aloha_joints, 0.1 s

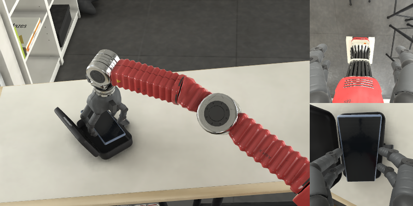R joints -53 145 38 26 -51 84 -59, 694 -563 75, 16 -8 -98, -74 -67 -7, 67, tips 18 -43 147, 18 40 147, -18 40 147, -18 -44 147. L joints 120 10 -69 84 -72 115 -8, 472 -10 192, 0 0 -100, 0 -100 0, 126, tips 18 74 147, 18 -74 147, -18 -74 147, -18 74 147. Torso joints 269. Camera 328 438 1179, 14 -69 -71, -99 -12 -8
[2.092, 0.169, -1.198, 1.464, -1.260, 2.013, -0.142, 1.00, 0.018, 0.074, 0.147, 0.018, -0.074, 0.147, -0.018, -0.074, 0.147, -0.018, 0.074, 0.147, -0.931, 2.532, 0.670, 0.462, -0.887, 1.463, -1.026, 0.53, 0.018, -0.043, 0.147, 0.018, 0.040, 0.147, -0.018, 0.040, 0.147, -0.018, -0.044, 0.147, 0.269]

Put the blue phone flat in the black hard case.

[2.092, 0.169, -1.198, 1.464, -1.260, 2.013, -0.143, 1.00, 0.018, 0.074, 0.147, 0.018, -0.074, 0.147, -0.018, -0.074, 0.147, -0.018, 0.074, 0.147, -0.986, 2.555, 0.681, 0.391, -0.868, 1.477, -1.063, 0.42, 0.018, -0.033, 0.146, 0.018, 0.026, 0.145, -0.018, 0.027, 0.145, -0.018, -0.034, 0.146, 0.269]
